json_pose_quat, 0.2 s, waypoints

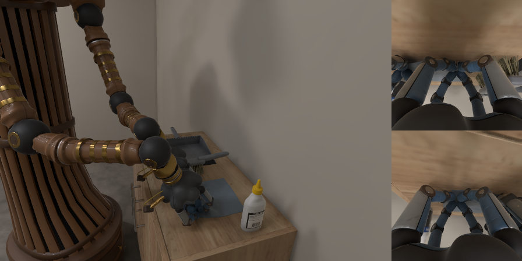R 846 -108 17, 29 41 -87, -23 91 35, 11, tips 0 -17 171, 14 0 170, 0 13 170, -14 0 170. L 756 -12 15, 34 36 -87, -94 4 -35, 8, tips 0 15 170, 13 0 170, 0 -13 170, -13 0 170. Camera 1069 -667 552, -37 84 -39, 91 42 5
{"right": {"position": [0.846, -0.108, 0.017], "rotation": [0.166, -0.085, 0.962, 0.197], "gripper": 0.011, "thumb": [0.000, -0.017, 0.171], "index": [0.014, 0.000, 0.170], "middle": [0.000, 0.013, 0.170], "ring": [-0.014, 0.000, 0.170]}, "left": {"position": [0.756, -0.012, 0.015], "rotation": [0.257, -0.694, 0.673, 0.004], "gripper": 0.008, "thumb": [0.000, 0.015, 0.170], "index": [0.013, 0.000, 0.170], "middle": [0.000, -0.013, 0.170], "ring": [-0.013, 0.000, 0.170]}}

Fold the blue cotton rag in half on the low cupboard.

{"right": {"position": [0.844, -0.108, 0.013], "rotation": [0.165, -0.085, 0.962, 0.199], "thumb": [0.000, -0.017, 0.172], "index": [0.011, 0.000, 0.169], "middle": [0.000, 0.010, 0.169], "ring": [-0.011, 0.000, 0.169]}, "left": {"position": [0.756, -0.015, 0.012], "rotation": [0.258, -0.694, 0.673, 0.004], "thumb": [0.000, 0.017, 0.173], "index": [0.010, 0.000, 0.170], "middle": [0.000, -0.010, 0.170], "ring": [-0.011, 0.000, 0.170]}}
